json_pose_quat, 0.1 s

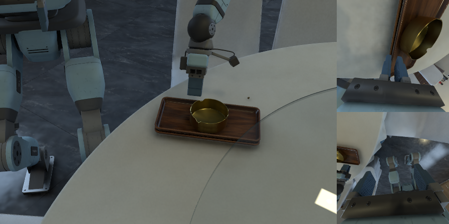R 504 86 343, 0 0 -100, 0 -100 0, 94. L 405 483 55, 48 -17 -86, 80 -30 51, 12. Camera 1198 258 678, -75 14 -65, 18 98 1
{"right": {"position": [0.504, 0.086, 0.343], "rotation": [0.000, 1.000, 0.000, 0.000], "gripper": 0.094}, "left": {"position": [0.405, 0.483, 0.055], "rotation": [0.218, 0.790, 0.552, 0.155], "gripper": 0.012}}

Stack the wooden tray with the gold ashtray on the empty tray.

{"left": {"position": [0.399, 0.485, 0.069]}}
